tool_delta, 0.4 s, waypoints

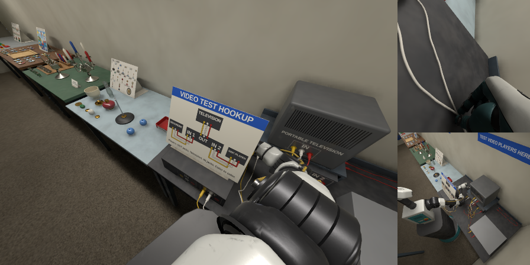R 226 654 642, 27 94 22, -59 -2 80, 0, tips 15 41 125, 16 56 127, 6 44 74, -10 40 66, -21 39 60. Base. Head -38 45. Camera 669, 1 73 69, 100 -1 0

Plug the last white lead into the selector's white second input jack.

R501499503500500500500t502518493i504479492m500500497r500500497l500500497 B500500500
